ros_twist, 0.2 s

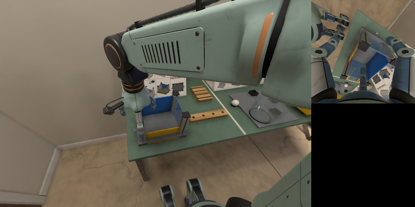R 325 202 211, 0 0 -100, 100 0 0, 120, tips 0 -70 147, 58 34 148, -58 34 148. Base. Head -12 48. Camera 61 194 574, 65 -14 -74, -21 -98 0

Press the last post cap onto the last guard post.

twist: {linear: {x: -0.011, y: -0.044, z: 0.134}, angular: {x: 0.00, y: 0.00, z: 0.00}}
gripper: {position: 0.142}
thumb: {thumb_x: 0.000, thumb_y: 0.008, thumb_z: 0.006}
index: {index_x: 0.013, index_y: 0.003, index_z: -0.003}
middle: {middle_x: -0.013, middle_y: 0.008, middle_z: -0.002}
cmd_vel: {linear: {x: 0.000, y: 0.000}, angular: {z: 0.00}}
head: {pan: 0.00, tilt: 0.00}
